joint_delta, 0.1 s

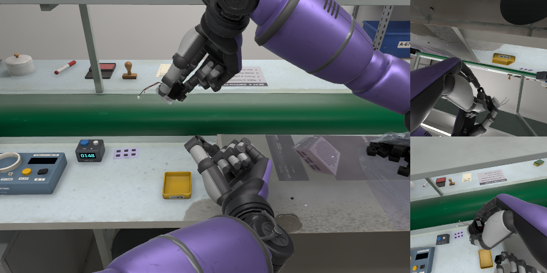R joints 27 13 -29 106 0 -98 113, 824 -206 239, 42 46 -78, 33 -88 -34, 49, tips 26 43 217, 41 118 219, 11 118 218, -18 75 98, -39 74 89. L joints 49 9 -112 84 -56 -58 -16, 686 -165 150, 92 -18 35, -7 80 60, 7, tips 30 -58 196, 30 -104 198, 11 -79 110, -18 -75 98, -39 -73 89. Torso joints 654. Camera 226 309 626, 56 -60 -57, -72 -69 1

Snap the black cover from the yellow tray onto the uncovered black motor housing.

R510496501488514519519485t502523494i498487497m500489496r500501499l501500500 L529503482487479521480493t502483493i503515493m500500500r499500500l501500500
